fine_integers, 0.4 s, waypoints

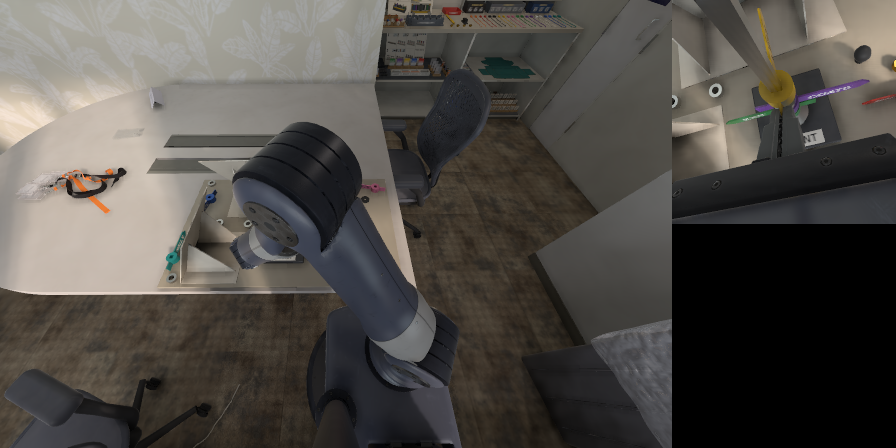R 386 346 160, 65 1 -76, 1 -100 0, 2. Base. Head 0 56. Camera 11 155 778, 56 0 -83, 0 -100 0
38643,34597,16008,-29460,-120,-10787,171,0,0,0,-15,9790

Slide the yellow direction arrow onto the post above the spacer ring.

38594,34593,14955,-29465,-93,-10787,18,3,4,1,-13,9791
